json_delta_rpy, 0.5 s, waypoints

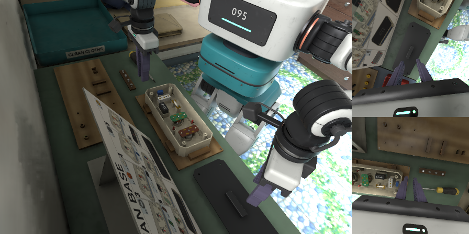R 340 -192 82, 0 0 -100, -32 -95 -1, 19. L 455 303 118, 0 0 -100, -97 -24 0, 43. Base. Camera 765 289 583, -54 -40 -74, -67 74 9

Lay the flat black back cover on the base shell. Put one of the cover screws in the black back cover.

{"right": {"position": {"x": 7.8, "y": -54.2, "z": -7.1}, "rotation": {"roll": -0.1, "pitch": 0.0, "yaw": -0.2}}, "left": {"position": {"x": 4.0, "y": -17.6, "z": -36.4}, "rotation": {"roll": 0.2, "pitch": -0.1, "yaw": -21.7}, "grip": 0.36}}
